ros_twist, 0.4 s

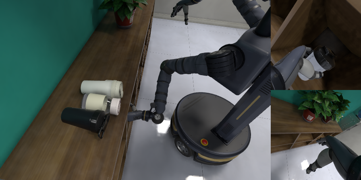R 481 47 811, 0 0 -100, 100 0 0, 96, tips 15 -12 123, 21 106 124, 4 106 125, -13 107 122, -28 104 102. L 339 555 454, 99 9 -10, 9 -100 0, 68, tips 16 -6 124, 21 -89 125, 4 -89 125, -12 -90 121, -27 -89 109. Camera -153 859 1247, 52 -42 -75, -58 -81 5

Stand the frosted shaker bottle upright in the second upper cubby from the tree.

right_twist: {linear: {x: 0.000, y: 0.000, z: 0.000}, angular: {x: 0.00, y: 0.00, z: 0.00}}
right_gripper: {position: 0.096}
right_thumb: {thumb_x: 0.000, thumb_y: 0.000, thumb_z: 0.000}
right_index: {index_x: 0.000, index_y: 0.000, index_z: 0.000}
right_middle: {middle_x: 0.000, middle_y: 0.000, middle_z: 0.000}
right_ring: {ring_x: 0.000, ring_y: 0.000, ring_z: 0.000}
right_little: {little_x: 0.000, little_y: 0.000, little_z: 0.000}
left_twist: {linear: {x: 0.102, y: 0.037, z: -0.015}, angular: {x: 0.00, y: 0.00, z: 0.00}}
left_gripper: {position: 0.053}
left_thumb: {thumb_x: 0.000, thumb_y: 0.000, thumb_z: 0.000}
left_index: {index_x: 0.000, index_y: 0.000, index_z: 0.000}
left_middle: {middle_x: 0.000, middle_y: 0.000, middle_z: 0.000}
left_ring: {ring_x: 0.000, ring_y: 0.000, ring_z: 0.000}
left_little: {little_x: 0.000, little_y: 0.000, little_z: 0.000}
